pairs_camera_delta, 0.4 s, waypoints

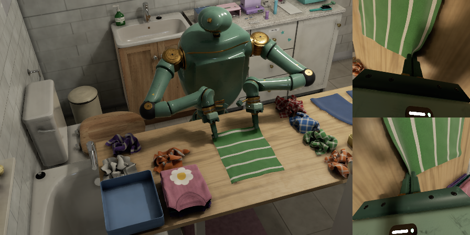R 197 90 1826, 25 96 14, 19 9 -98, 2. L 407 45 1858, 13 98 12, -19 -10 98, 2. Base. Camera 1243, -7 -78 -62

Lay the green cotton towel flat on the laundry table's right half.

R: position x=-3 y=-1 z=+15 rotation rx=+0.2 ry=+0.0 rz=+0.1 grip=+1 | L: position x=-3 y=-2 z=+16 rotation rx=+0.2 ry=+0.0 rz=+0.0 grip=-2 | base forward=+0 left=+0 turn_left=+0.0
